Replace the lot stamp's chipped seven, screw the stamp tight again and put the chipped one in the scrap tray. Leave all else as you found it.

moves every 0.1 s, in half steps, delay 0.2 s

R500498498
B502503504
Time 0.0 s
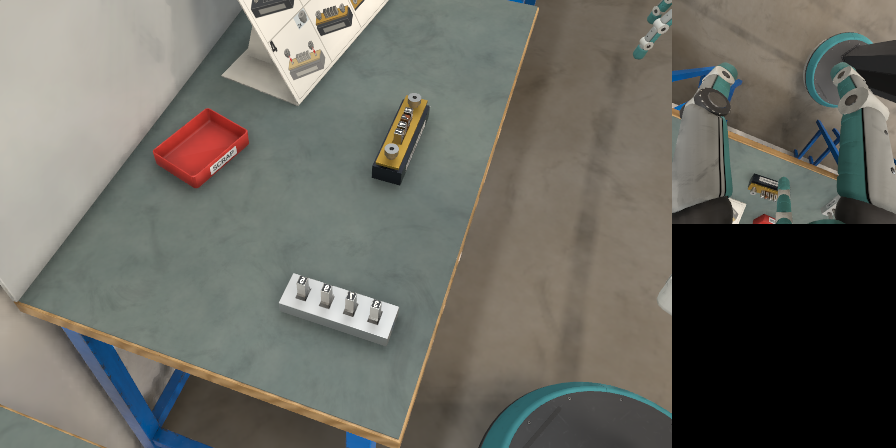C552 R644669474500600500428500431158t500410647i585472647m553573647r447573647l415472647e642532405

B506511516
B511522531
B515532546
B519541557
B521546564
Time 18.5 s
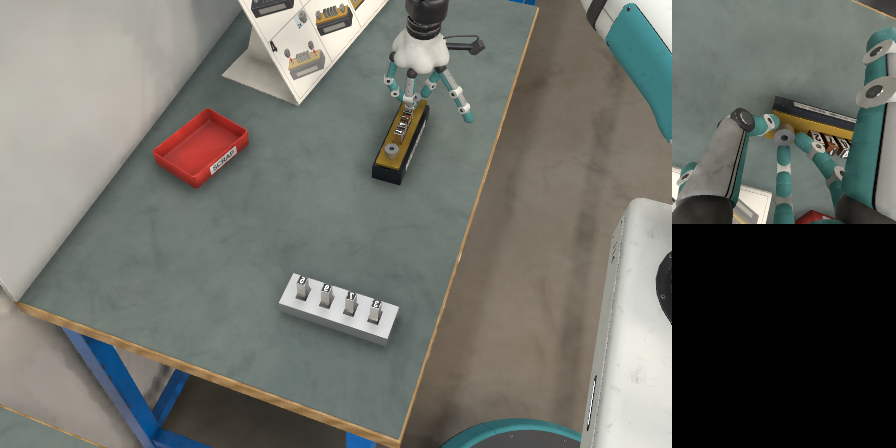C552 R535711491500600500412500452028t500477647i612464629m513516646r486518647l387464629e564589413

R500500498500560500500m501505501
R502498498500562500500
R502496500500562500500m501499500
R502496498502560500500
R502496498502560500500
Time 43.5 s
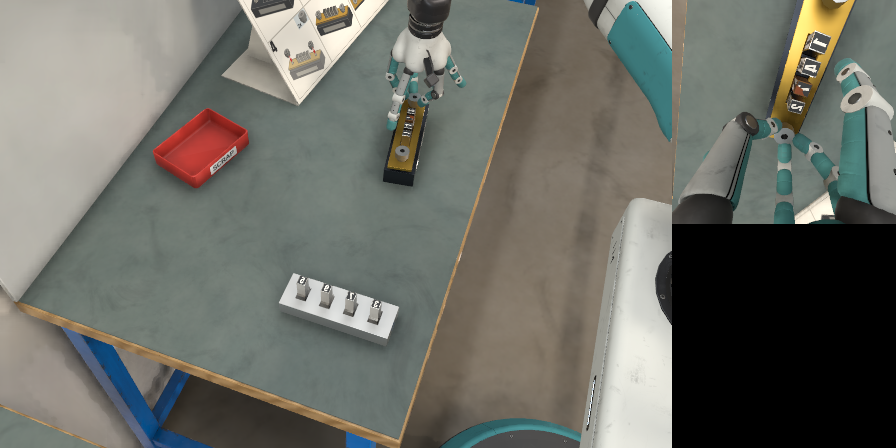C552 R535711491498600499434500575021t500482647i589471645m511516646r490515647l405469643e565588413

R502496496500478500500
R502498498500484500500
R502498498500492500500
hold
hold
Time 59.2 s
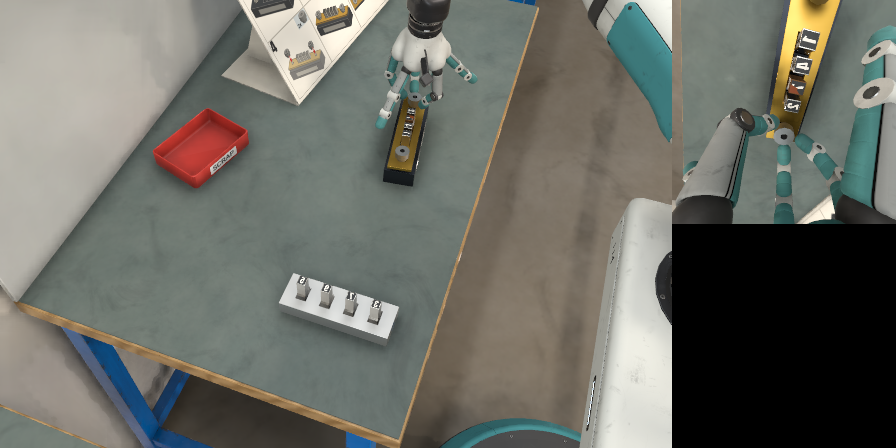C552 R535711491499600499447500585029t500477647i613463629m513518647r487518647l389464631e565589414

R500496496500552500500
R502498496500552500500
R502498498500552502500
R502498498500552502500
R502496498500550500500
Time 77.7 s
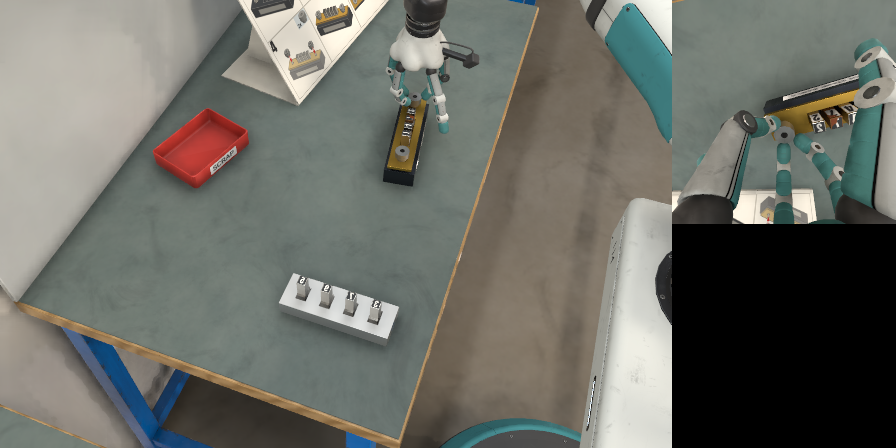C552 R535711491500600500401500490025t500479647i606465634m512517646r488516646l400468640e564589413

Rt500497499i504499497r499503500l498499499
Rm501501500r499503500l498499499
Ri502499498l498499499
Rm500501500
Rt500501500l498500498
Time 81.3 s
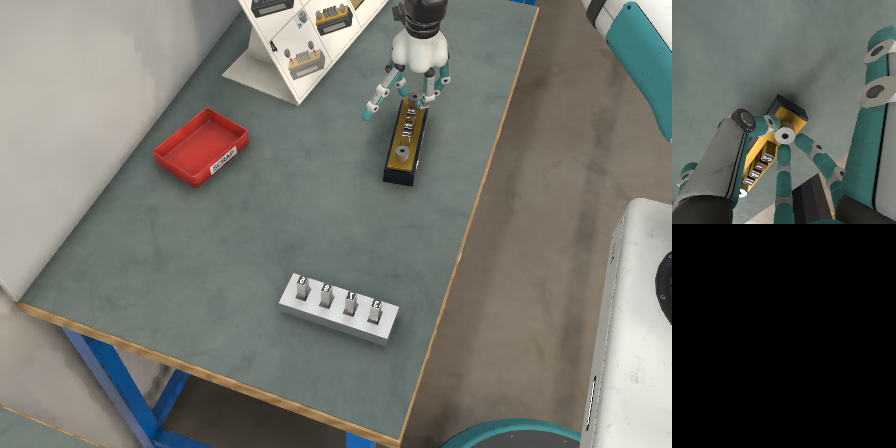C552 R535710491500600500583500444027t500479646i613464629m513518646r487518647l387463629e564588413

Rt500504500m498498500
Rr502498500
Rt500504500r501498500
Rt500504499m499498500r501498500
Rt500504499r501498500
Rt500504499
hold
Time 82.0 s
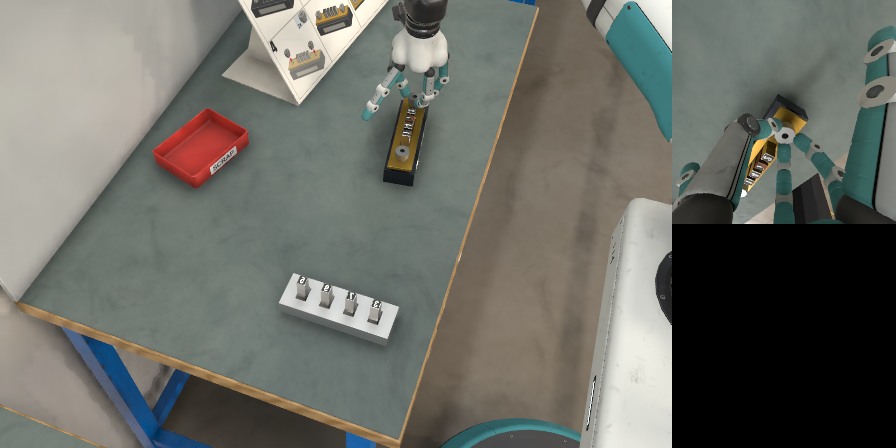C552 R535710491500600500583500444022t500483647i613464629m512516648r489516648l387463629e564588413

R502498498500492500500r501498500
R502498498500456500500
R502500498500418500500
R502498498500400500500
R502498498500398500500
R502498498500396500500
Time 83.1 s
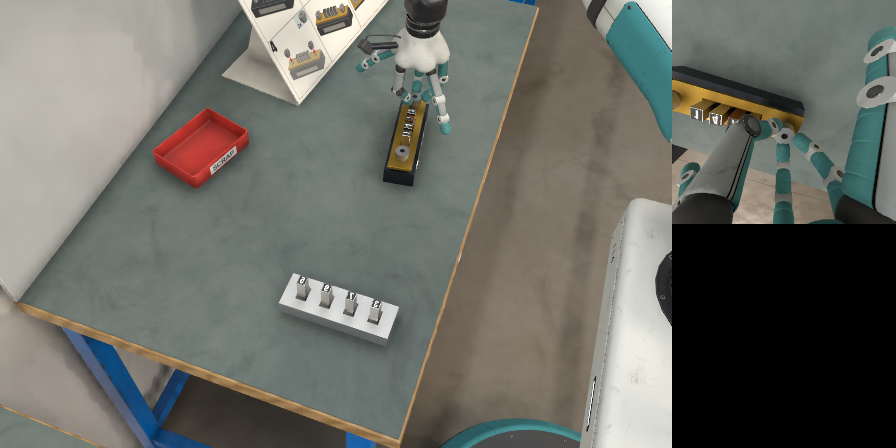C552 R535710491500600500569500572022t500483648i613464629m511516648r487515649l387463629e564588413

R502498498500396502500
R500498500500398500500
R500500500502398500500t500504499
R500500498502396500500
R500498498500396500500t500504499
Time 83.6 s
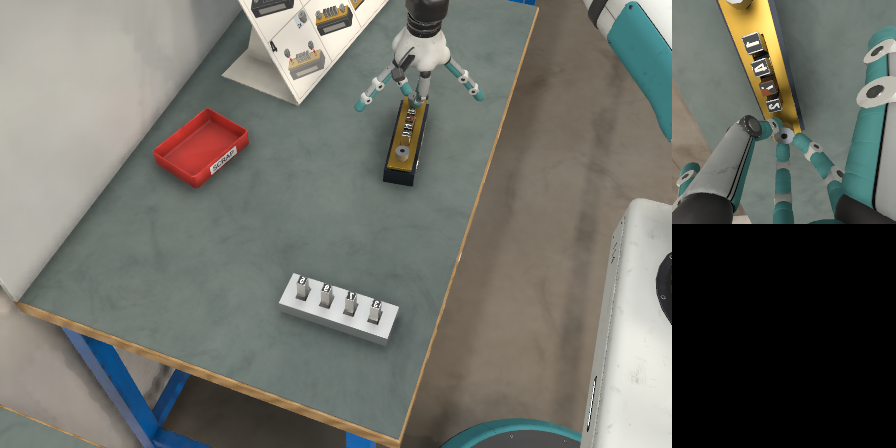C552 R535710491500600500478500597022t500483649i613464629m511516648r487515649l387463629e564588413

R500500498500396500500
R500500498500398500500
R500500498500398500500
R498500498500396500500
R498498498500396500500
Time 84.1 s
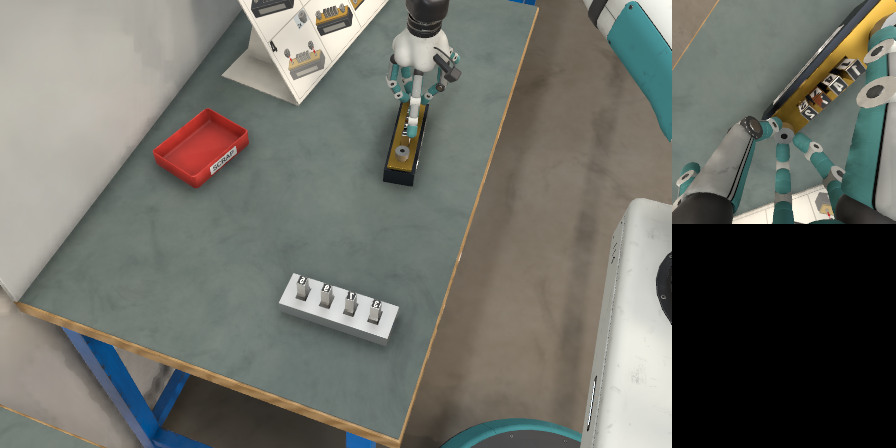C552 R536710491500600500406500535022t500483649i613464629m511516648r487515649l387463629e564588413

R500500498500396502500
R500500496500396502500
R500500496500398500500
R500500496500398500500
R500498496500396500500
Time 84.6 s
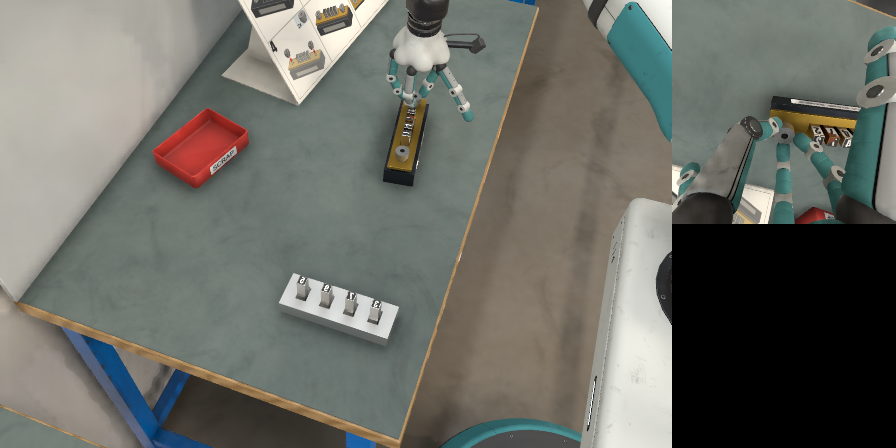C552 R536710491500600500419500441022t500483649i613464629m512516648r488515649l387463629e564588413

R500500496500404500500
R500500496500440500500
hold
hold
hold
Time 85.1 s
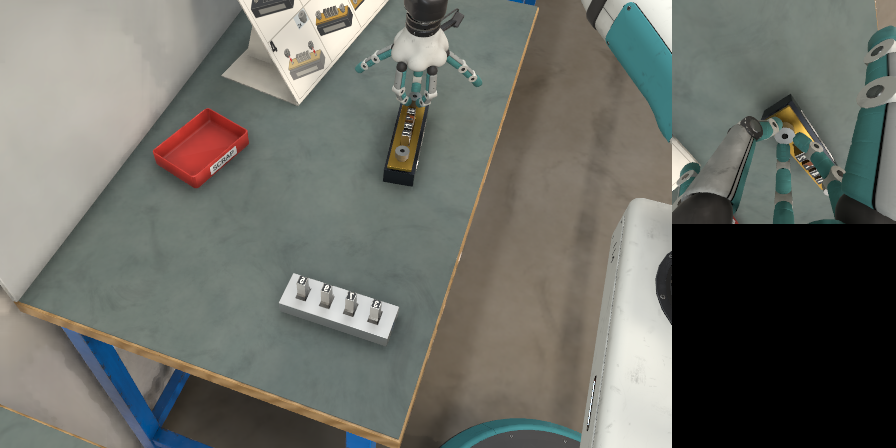C552 R535710492500600500482500402022t500483649i613464629m512516648r488515649l387463629e564589413

Rt500503500m499499500r501499500
R502498496500508500500t500499500m499500500r500499500
R502498496500544500500m500501500r500501500
R502496496500584500500t500499499m501501499r499501499
R502494496500602500500m501501500
R500492496500604500500t500499499m501502500r499502500
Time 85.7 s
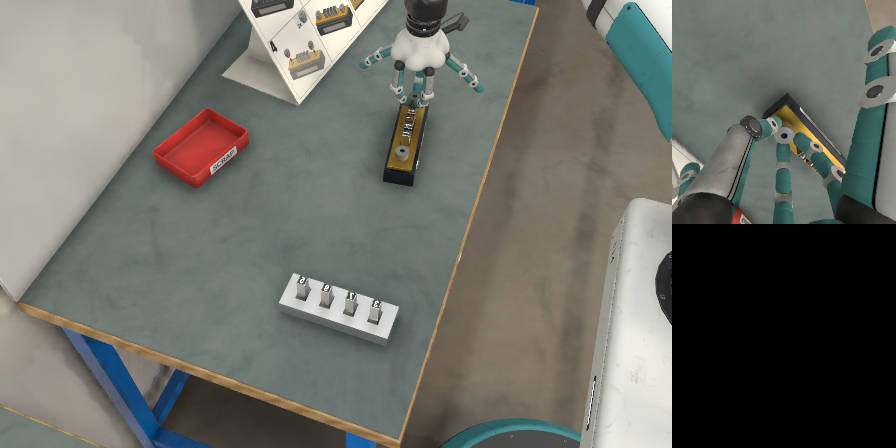C552 R535710491500600500460500408023t500481650i613464629m512516648r488515649l387463629e564588413

R500494496500604500500t500496499m503504500r497504500
R500494498502604500500t500492497m504506499r497505499
R502496500502604500500t500494498m503504499r499503499
R502496498500604500500t500498498m501501499r500501499
R502498498500604502500t500502500m499499500
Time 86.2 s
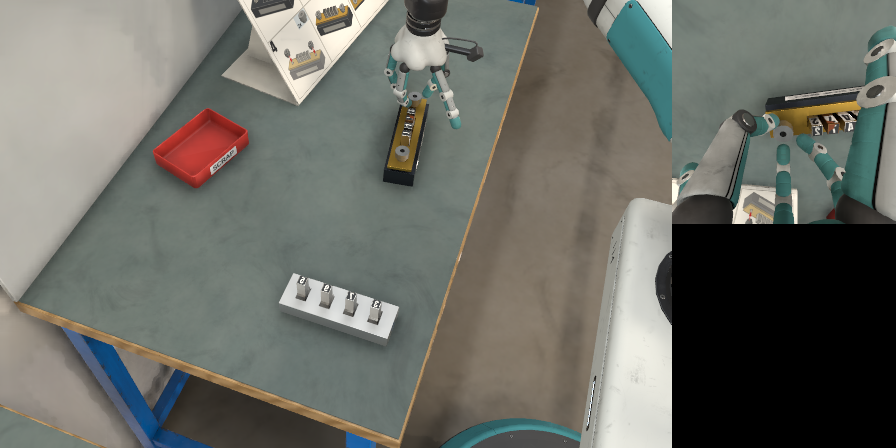C552 R535709491500600500401500483034t500475648i613464629m515521647r485519648l387463629e564587413

R500498498500602500500m498498500
R502496498500602500500t500502500m498498500r501499500
R502498498500604500500
R502496498500604500500
R502498496500604500500
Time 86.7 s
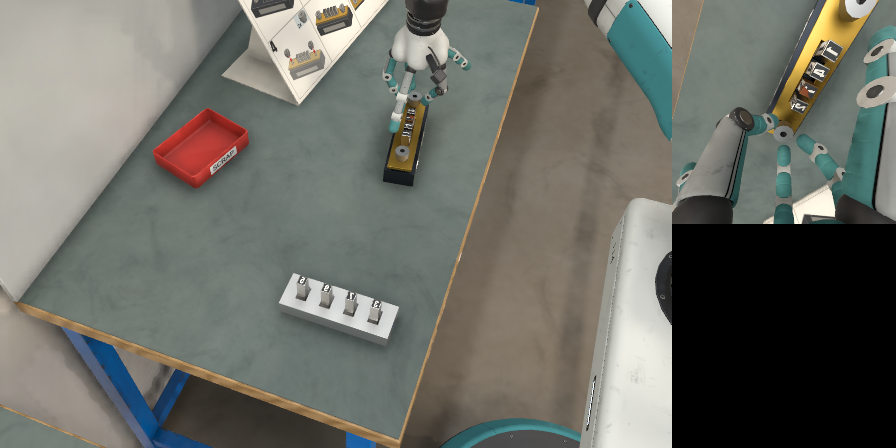C552 R535709491500600500432500573032t500476647i613464629m514520647r486520647l387463629e564587413

R502496498500604500500
R502498498500604500500
R502498498502604500500
R502498498502604500500
R500496496500602500500
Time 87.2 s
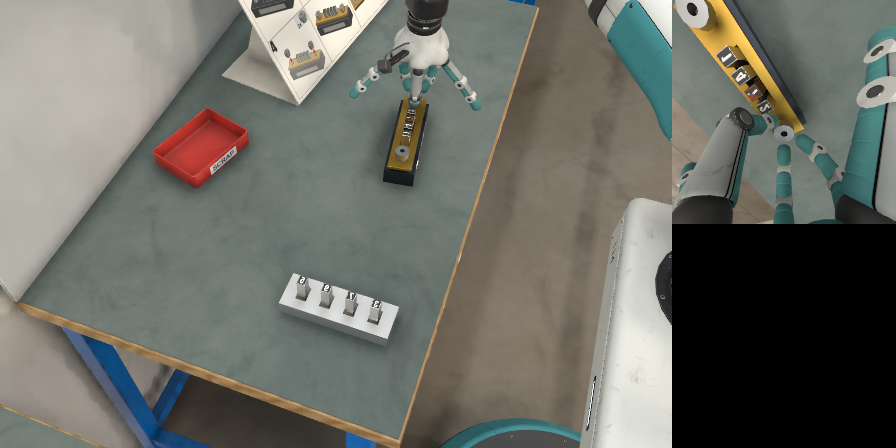C552 R535709491500600500525500597031t500476647i613464629m514519646r486519647l387463629e564587413

R500498496500602500500
R500498498500604500500
R502500498500604500500
R502502498502604500500
R500502498502604500500
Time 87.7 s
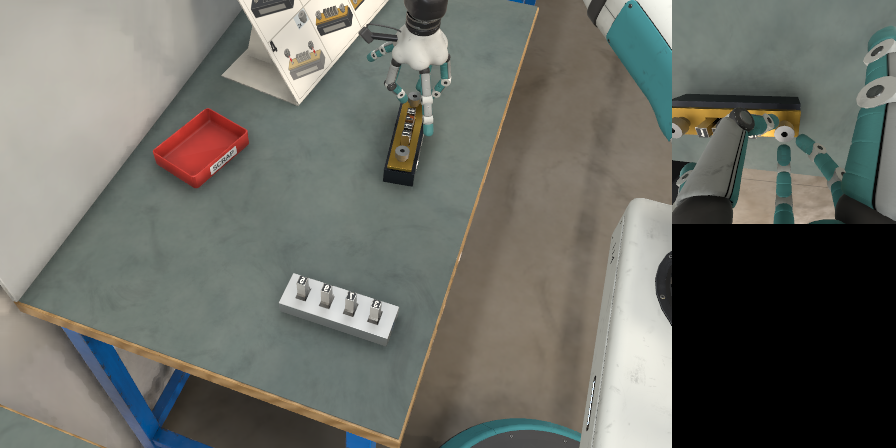C552 R535709491500600499595500532031t500476647i613464629m514519646r486519647l387463629e564587413

R500500498500604500500
R502500498500596500500
R502500498502560500500
R502498496
hold
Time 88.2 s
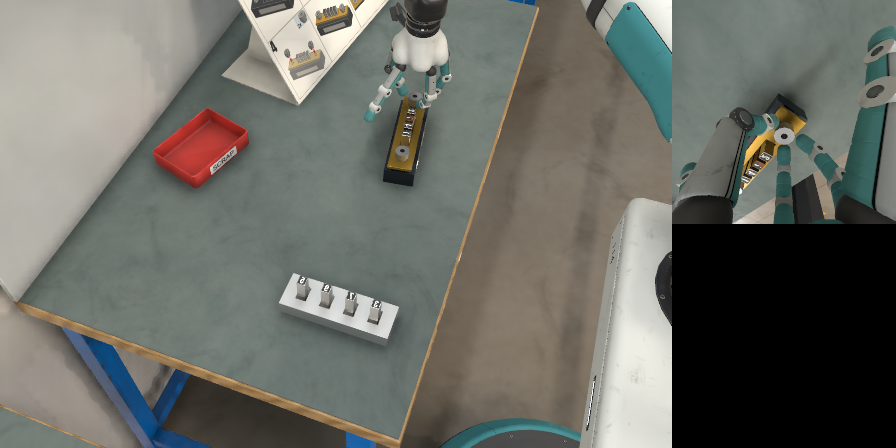C552 R535710491500600500583499444031t500476647i613464629m514519646r486519647l387463629e564589413

hold
Rt500503500m499498500r502498500
Rt500504500
Rt500504500
Rt500504500m499498500r501498500
Rt500504500m499498500r501498500
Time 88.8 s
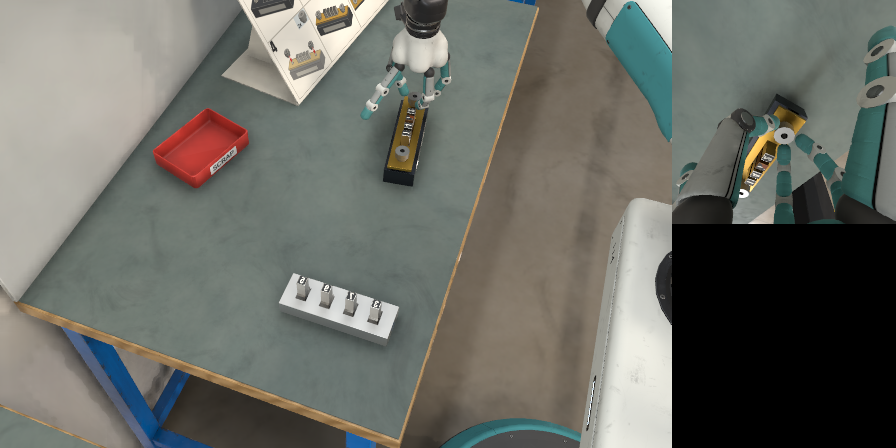C552 R535710491500600500581500441028t500478647i613464629m513518647r487518647l387463629e564588413

Rt500504500m499498500r501498500
Rt500504500m498498500r501498500
Rt500504499r501498500
Rt500504499
Rt500504499m499498500r502498500
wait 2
R502500498500456500500
R502500498500412500500
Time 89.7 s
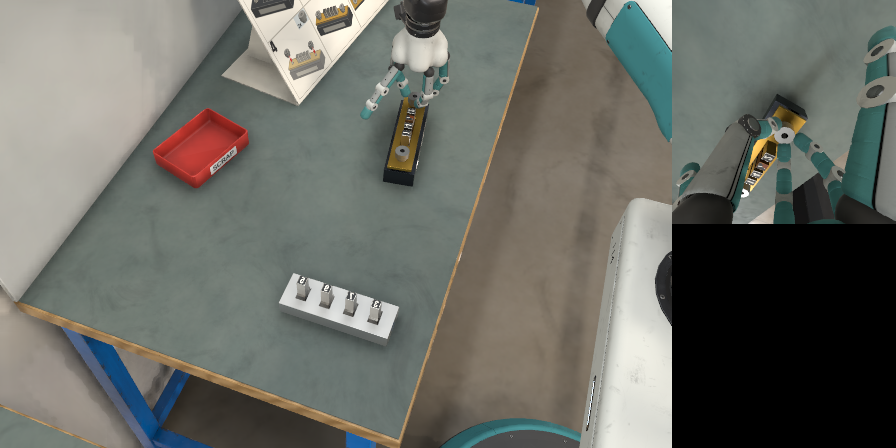C552 R535710491500600500581500441023t500482649i613464629m512517648r489516648l387463629e564588413

R502498498500396500500
R502496498500396500500
R504498496500396500500
R504498496500396500500
R502496498500396500500
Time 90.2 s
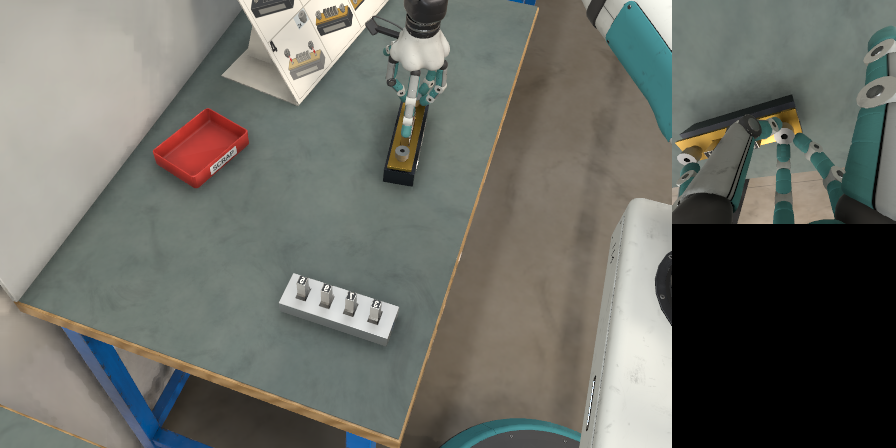C552 R535710491500600500598500520022t500482649i613464629m512516648r488515648l387463629e564588413

R502496498500396500500t500504499
R502498498500394500500m499498500
R502498498500394500500
R500496498500396500500
R500496498500396500500
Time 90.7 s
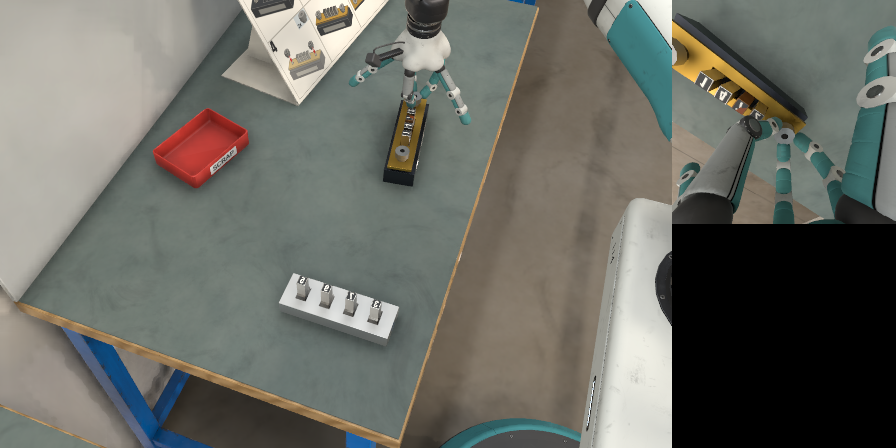C552 R535710491500600500536500593022t500483649i613464629m512516648r488515648l387463629e564587413

R500498500500396500500
R500498500500396500500
R500496498500394500500
R500496498500394500500
R500498498500396500500
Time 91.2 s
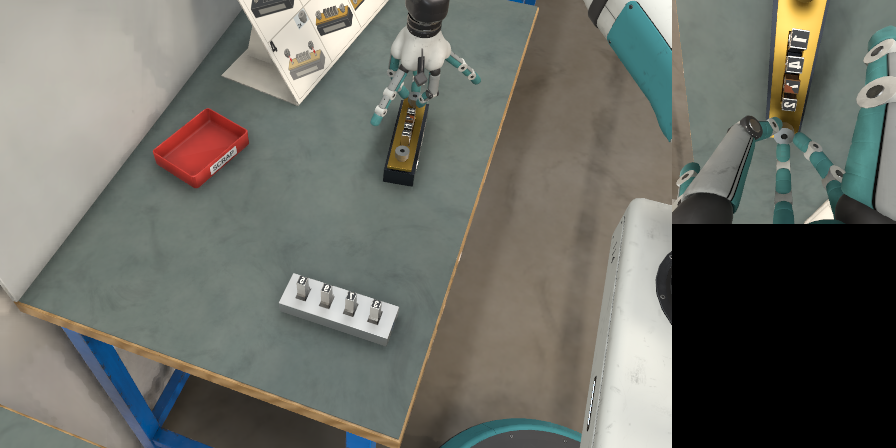C552 R535710491500600500441500581022t500483649i613464629m511516648r488515649l387463629e564588413

R500498498502396500500
R500498498502396500500
R500498498500396500500
R500498496500396500500
R500498496500396500500
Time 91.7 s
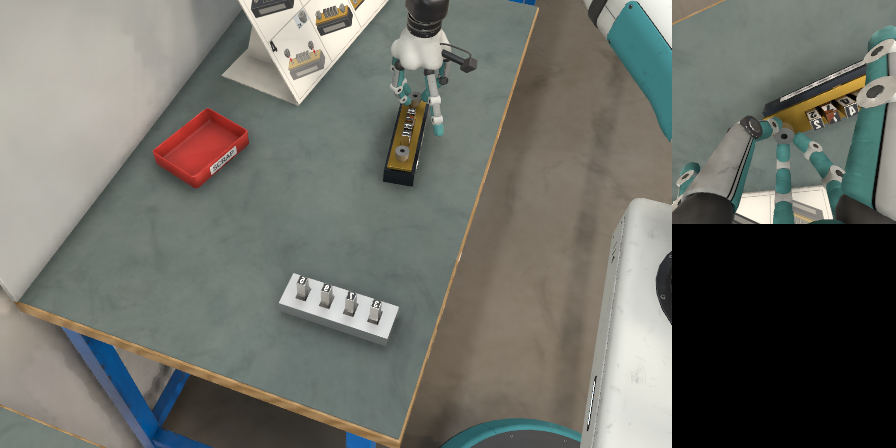C552 R536710491500600500400500494022t500483649i613464629m512516648r488515649l387463629e564588413

R500498496500394500500
R500498496500394500500
R500498496500396500500
R500498496500404500500
R502498496500440500500
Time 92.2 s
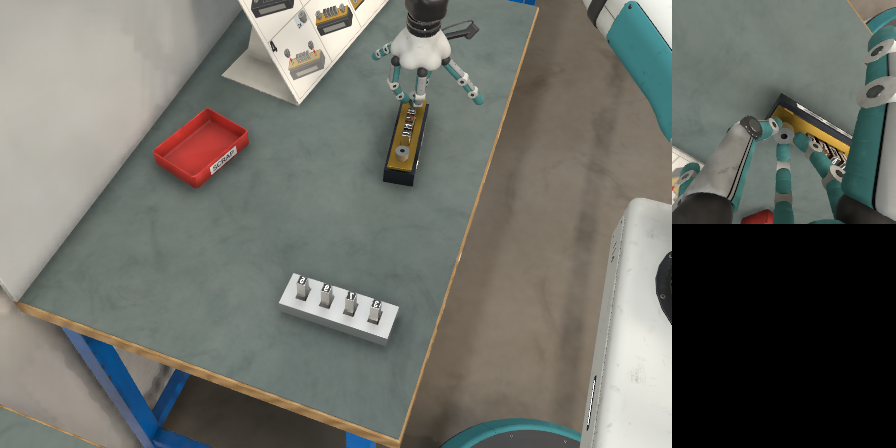C552 R535710491500600500451500413022t500483649i613464629m512516648r488515649l387463629e564588413

R502498496500478500500
hold
hold
Rt500503499r502499499
R502498496500508500500t500501500m500499500r501500500
R502496496500546500500t500499500m500501500r500501500
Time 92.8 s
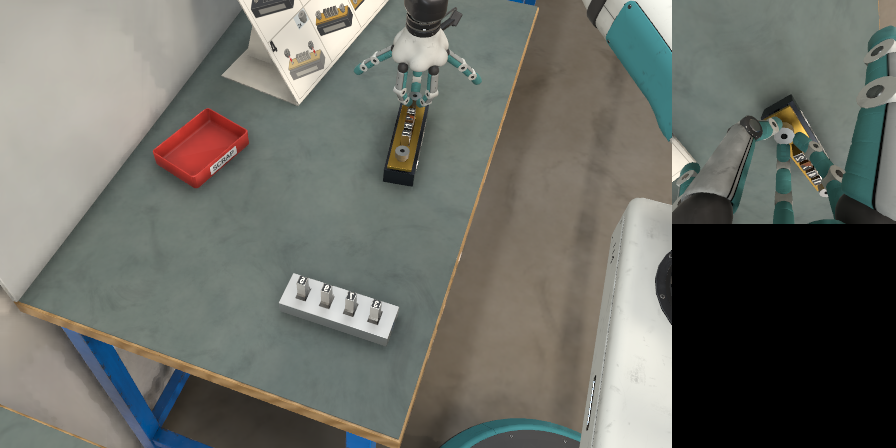C552 R535710491500600500486500401022t500483649i613464629m512516648r488515649l387463629e564588413

R500494496500584500500r499501500
R500494496500602502500m500502500
R502492498500604502500t500500499m501501500r498501500
R502492498500604500500t500498499m502503500r498503500
R500494496500604500500t500493498m503504499r497505499
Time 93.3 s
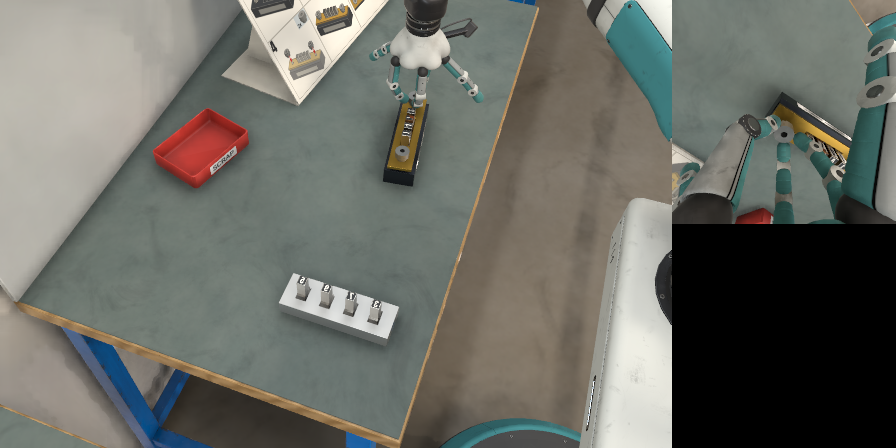C552 R535709491500600500438500422025t500480650i613464629m512517649r488516649l387463629e564587413

R500498496500604500500t500494498m503504499
R502498498500606500500t500497499m501502499r499502499
R502498498500606500500t500501499m500500499r501500499
R502498498500604500500m499499499
R504498498500604500500
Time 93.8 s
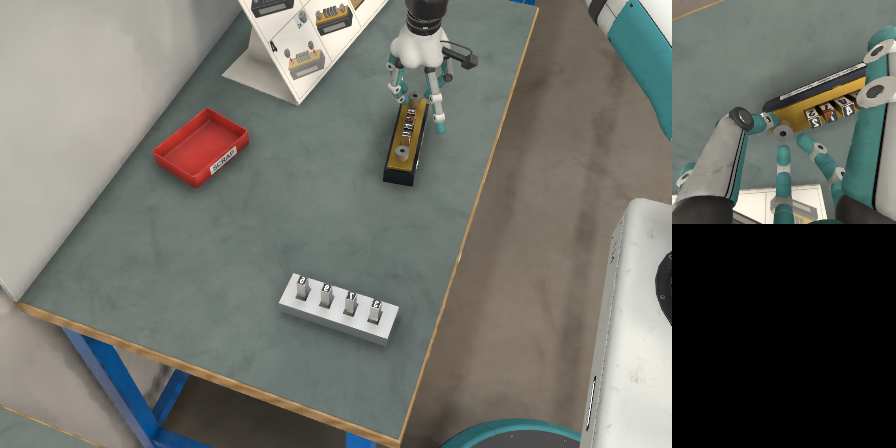C552 R535709491500600500401500511035t500474647i613464629m515520648r485520648l387463629e564587413

R504498498500604500500
R502498498500604502500
R500498496500604502500
R500498496500604500500r500499500
R500498498500604500500
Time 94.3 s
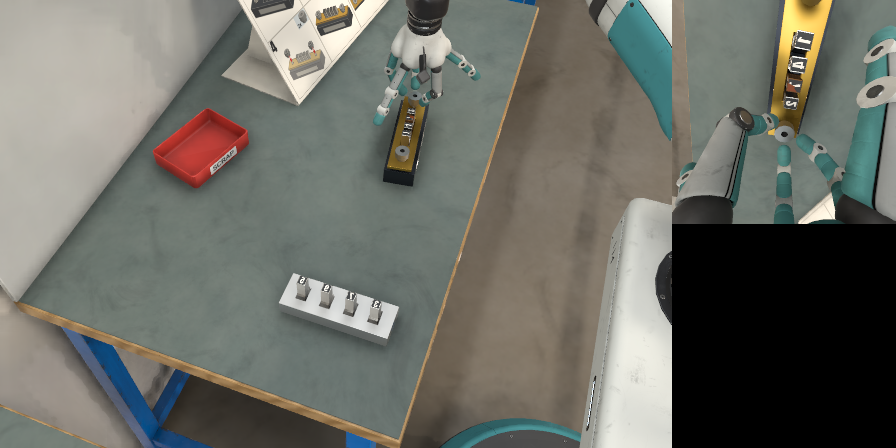C552 R535709491500600500455500589032t500476647i613464629m514520647r486520647l387463629e564587413

R500498498500604500500
R502496498500604500500
R502496498500604500500
R502498498500606500500
R502500498500606500500
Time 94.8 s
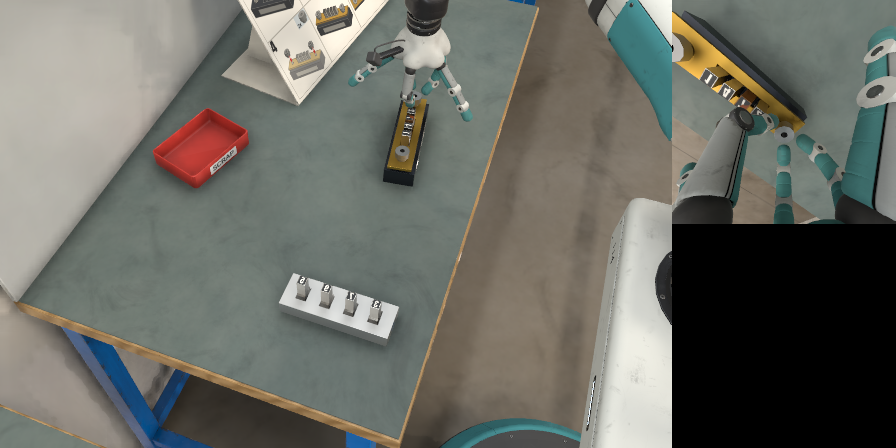C552 R535709491500600500551500586032t500476647i613464629m514520647r486519647l387463629e564587413

R500500498502604500500
R500500498502604500500
R502500498500604500500
R502502498500604500500
R500500498500596500500
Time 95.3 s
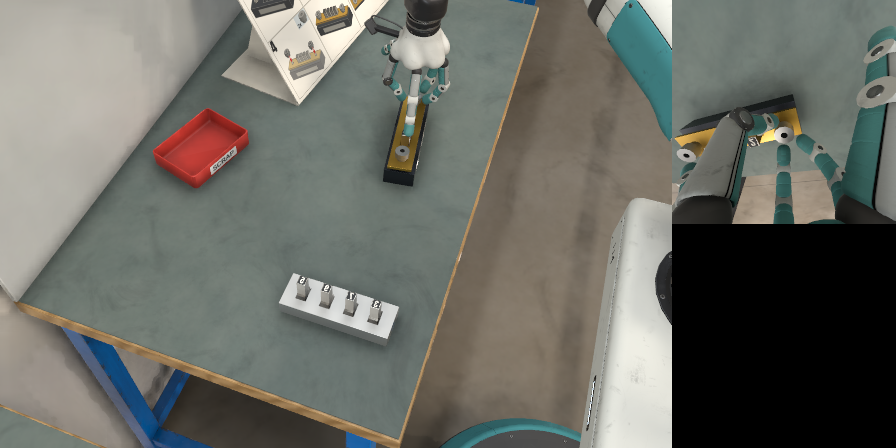C552 R535709491500600500600500503032t500476647i613464629m514520647r486519647l387463629e564587413

R500498498500560500500
hold
hold
R502498498502500500500
hold
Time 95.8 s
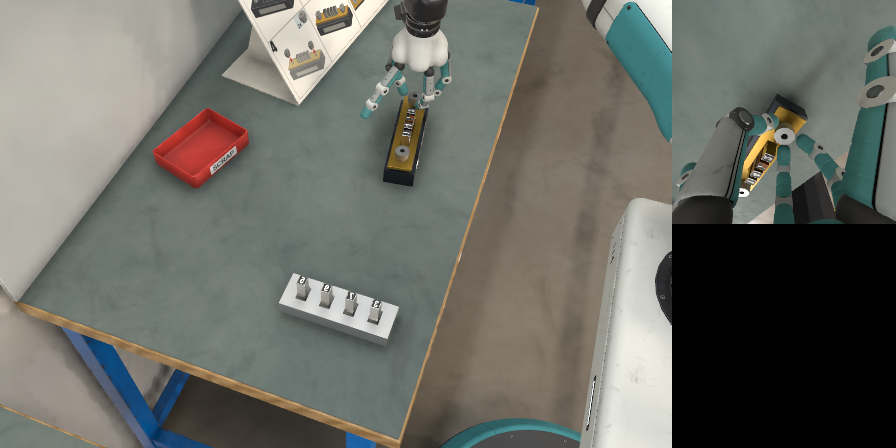C552 R535710491500600499581499441032t500476647i613464629m514520647r486519647l387463629e564588413

hold
Rt500503500m499498500r502498500
Rt500504500
Rt500504500
Rt500504500m499498500r502498500
Rt500504500m498498500
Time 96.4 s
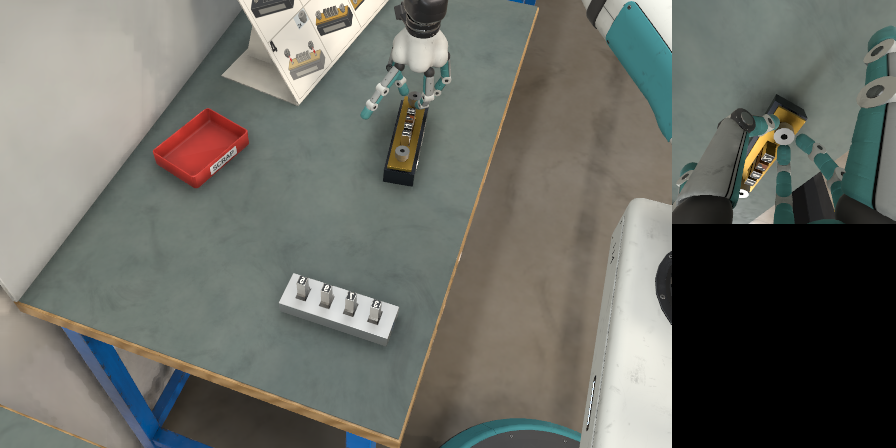C552 R535710491500600500581500441029t500478647i613464629m514519647r487518647l387463629e564588413

Rt500504500r501498500
Rt500504499m498498500r501498500
Rt500504499
R502498496t500504499m499498500
Rm499498500
Rr501498500
Rm499498500
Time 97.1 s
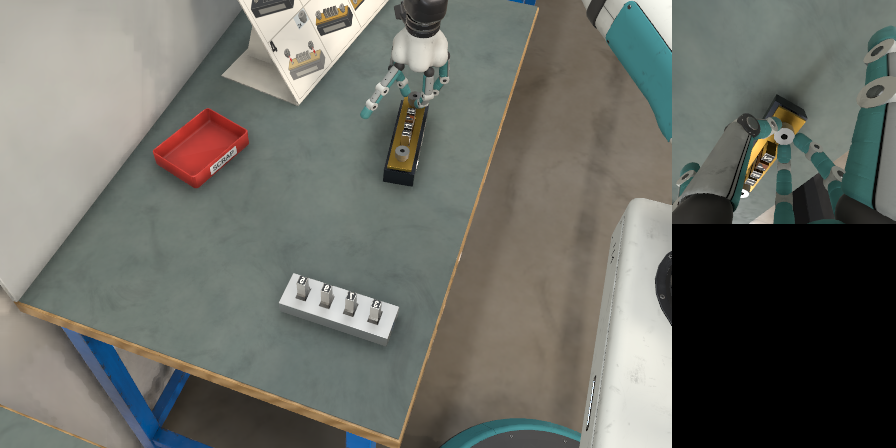C552 R535710491500600500581500441023t500482648i613464629m512516648r488517648l387463629e564588413

R502498496500492500500
R502498496500456500500
R500498498500416500500
R502498498500398500500
R502498496500396500500
R502498496500396500500
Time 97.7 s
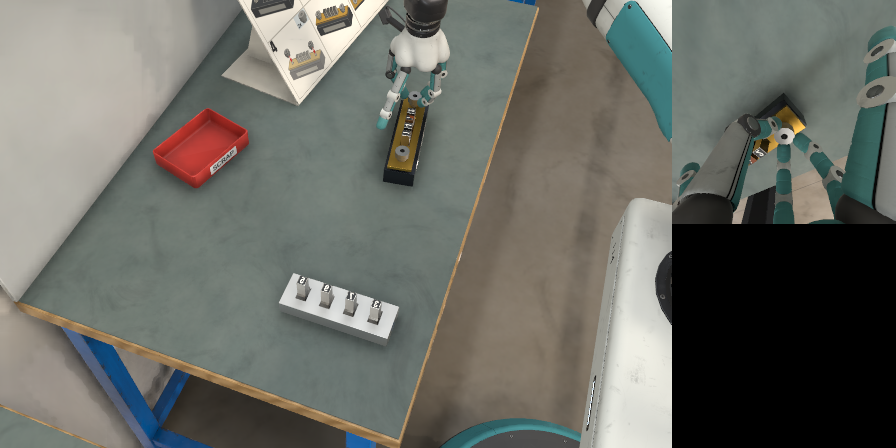C552 R535710491500600500598500480023t500482648i613464629m511516648r488516648l387463629e564588413

R502498498500396500500
R502498498500396500500
R502498498500394500500
R502498498500394500500
R502498498500396500500
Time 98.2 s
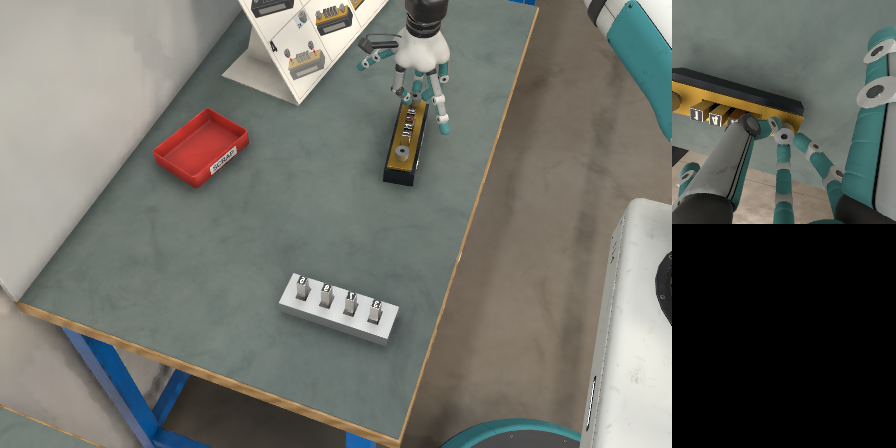C552 R535710491500600500570500572023t500482648i613464629m511516648r488516648l387463629e564587413

R502498498500396500500
R502498498500396500500
R502498498500396500500
R502498498500396500500
R500498498500394500500
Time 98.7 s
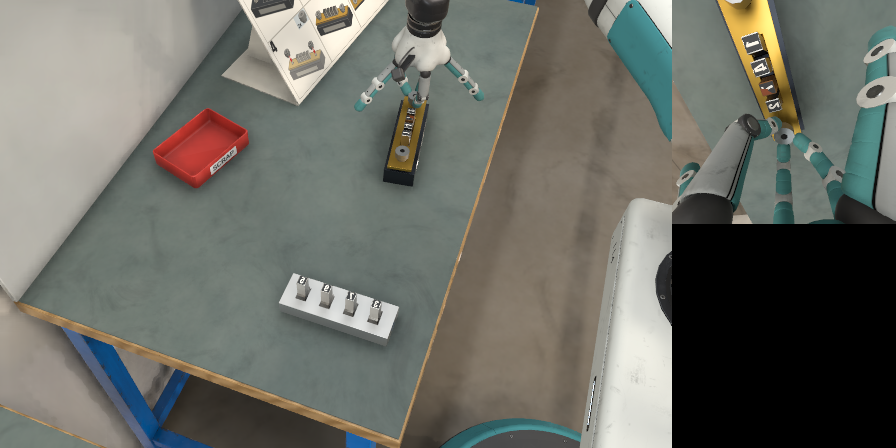C552 R535710491500600500478500597023t500482648i613464629m511516648r488516648l387463629e564587413

R500498498500394500500
R500498498500396500500
R500498498502396500500
R500498498502396500500
R500498498500396500500
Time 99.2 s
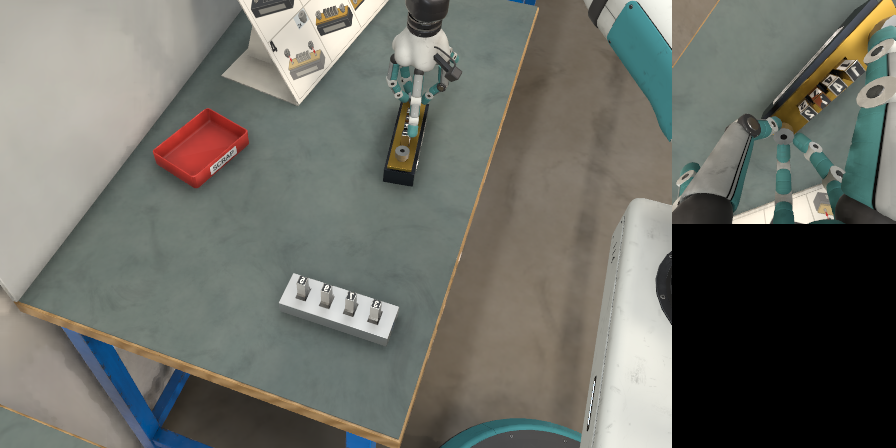C552 R535710491500600500406500534023t500482648i613464629m511516648r488516648l387463629e564588413

R500498498500396500500
R500498498500394500500
R498498498500394500500
R498498498500396500500
R500498496500396502500
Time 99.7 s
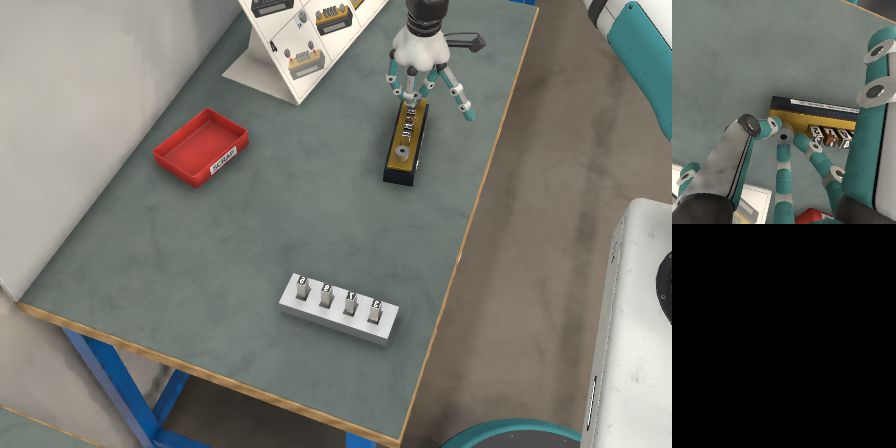C552 R536710491500600500421500439023t500482648i613464629m511516648r488516648l387463629e564588413

R502498496500402502500
R502496496500440500500
R500496496500480500500r501499500
hold
Rm499498500r501498500
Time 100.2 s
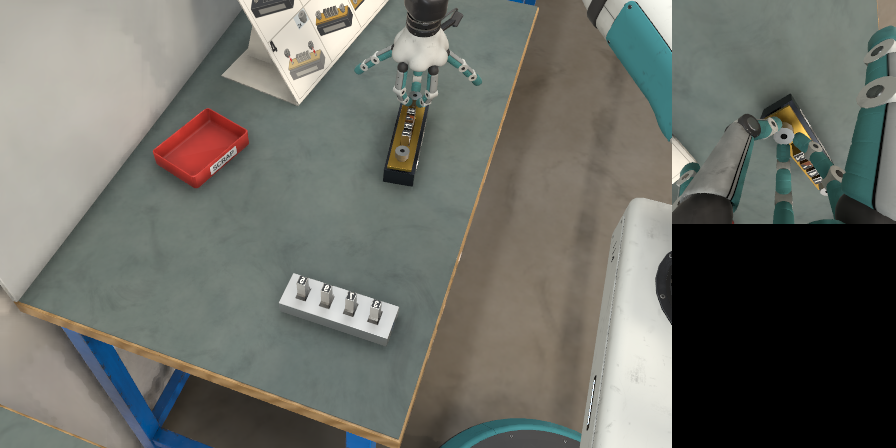C552 R535710491500600500486500401022t500482648i613464629m511516648r488515648l387463629e564588413

Rt500503499m499499500r501499500
Rt500501500r500499500
R500498498500508500500t500499500m500500499r500501500
R502496498500546500500m501501500r499501500
R502494496500584500500t500499499r499502499
R502492498500602500500m501502500
R502492498500604500500t500498500m502503500r498503500
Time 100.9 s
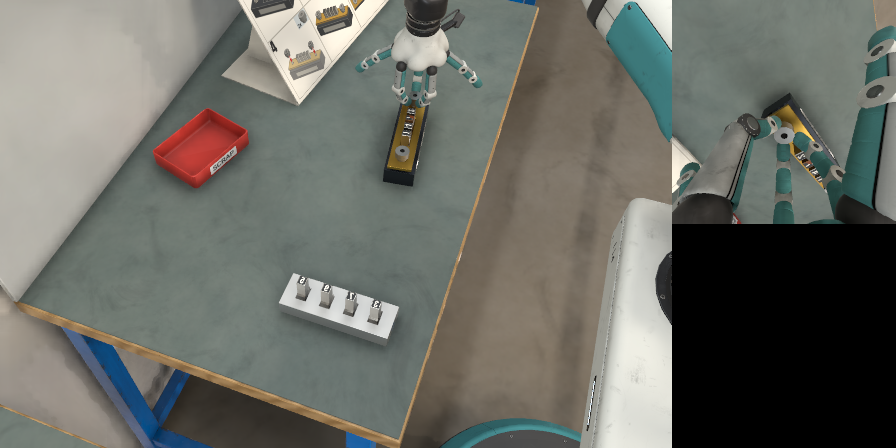C552 R535710491500600499472499404023t500480649i613464629m512516648r488515649l387463629e564588413

R502494498500604500500t500494499m503505499r497505500
R502496498500604500500t500495499m502503499r498503499
R502496498500604500500t500498499m500501499
R502496498500604500500t500501499r500500499
R502498498500606500500
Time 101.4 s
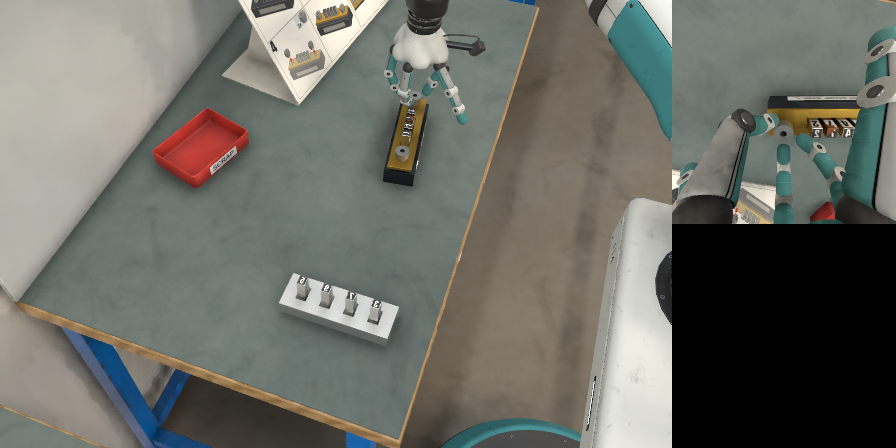C552 R535709491500600500404499471033t500475648i613464629m515520648r485519648l387463629e564587413

R502498496500606500500
R502498496500604500500r501500500
R500498498500604500500
R500498498500604500500
R502498498500604500500
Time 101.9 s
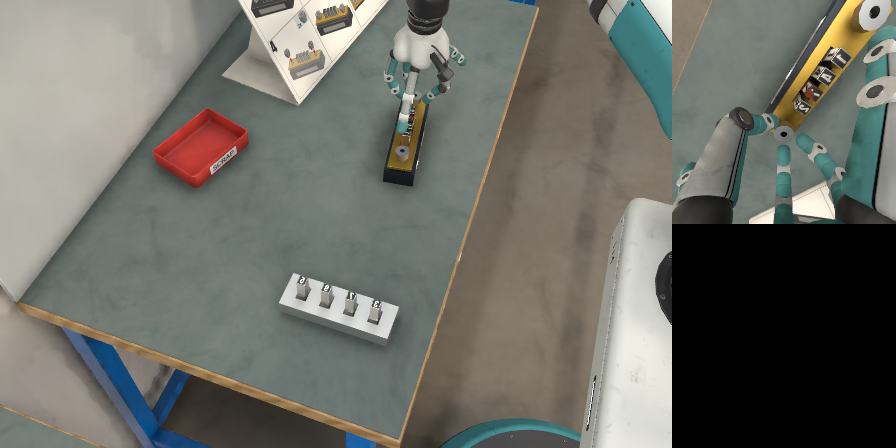C552 R535709491500600500424500565032t500476647i613464629m514520647r485519647l387463629e565587413

R502498496500604500500
R502498496500604500500
R500498498500604500500
R500498498500604500500
R502498498500604500500
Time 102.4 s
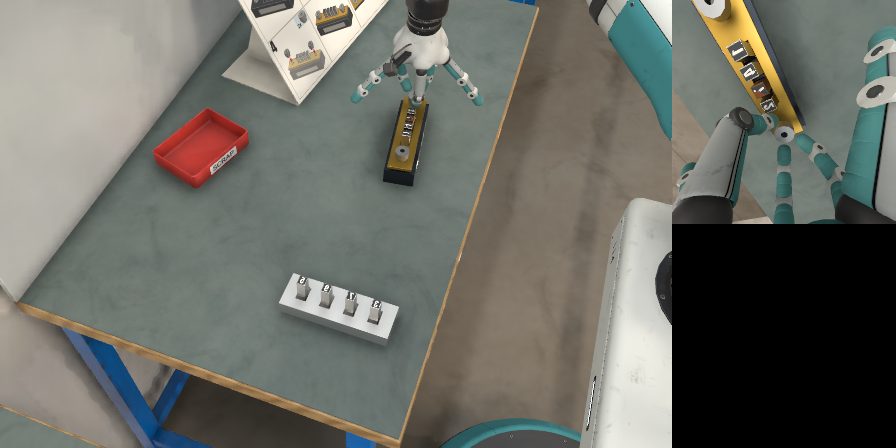C552 R535709491500600500513500599032t500476647i613464629m514520647r486519647l387463629e564587413

R502498498500604500500
R502500498500606500500
R502500498502606500500
R500500498502604500500
R500500496500604500500
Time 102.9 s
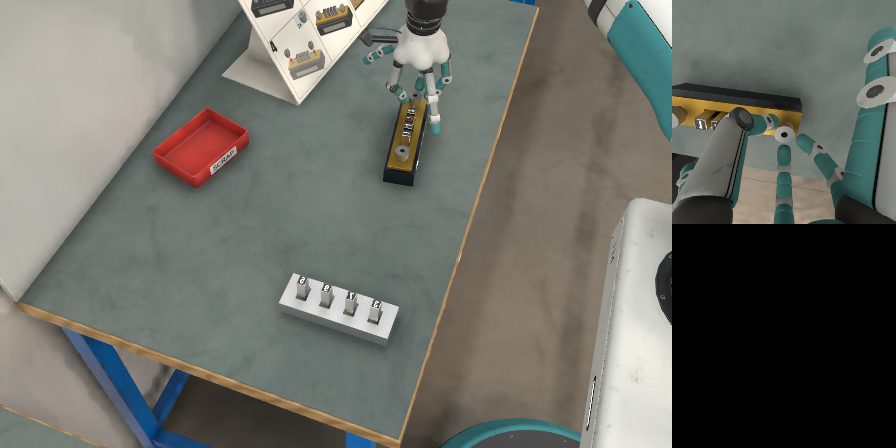C552 R535709491500600499591500542032t500476647i613464629m514520647r486519647l387463629e564587413

R502502496500604500500
R502502498502596500500
R502500498502560500500
R502498498500520500500
hold
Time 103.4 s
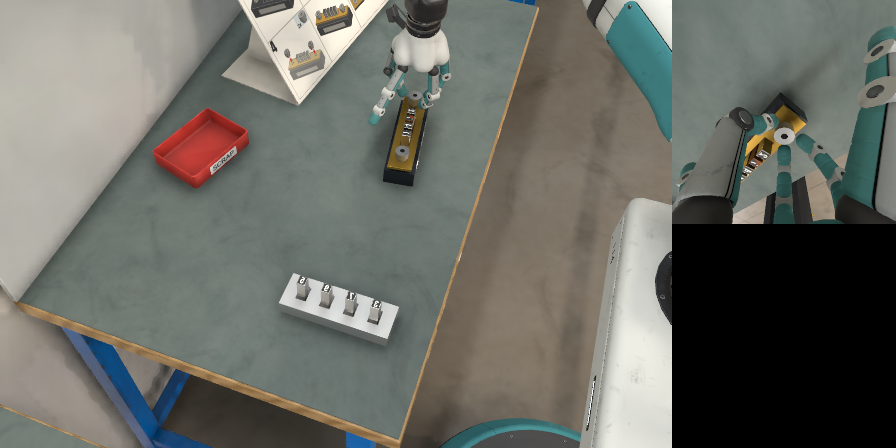C552 R535710491500600500586500449032t500476647i613464629m514520647r486519647l387463629e564588413

hold
Rt500504500m499498500r501498500
hold
Rt500504500m499498500
Rt500504500m498498500r501498500
